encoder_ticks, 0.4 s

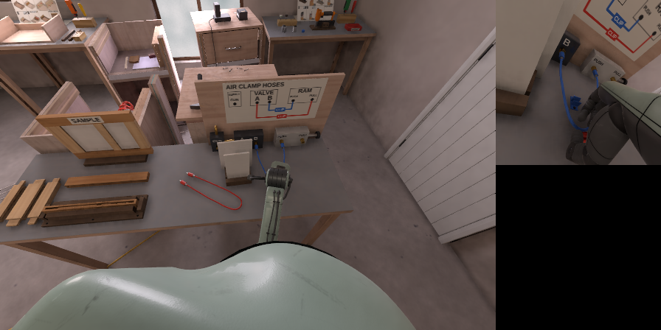R joints -17 4 111 -5 -76 7, 578 158 824, 3 0 -100, 98 17 3, 9, tips 22 36 128, 24 76 130, 8 52 89, -13 49 79. Torso joints 629. Base. Head 28 53. Camera 95 36 1601, 53 28 -80, 47 -88 0
1850,2092,3312,1991,1179,2128,9,22,36,128,24,76,130,8,52,89,-13,49,79,629,0,0,2048,2371,2654

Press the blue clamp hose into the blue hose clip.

1850,2087,3305,1991,1195,2131,10,22,37,129,23,76,131,8,52,90,-13,48,79,629,0,0,2048,2370,2654
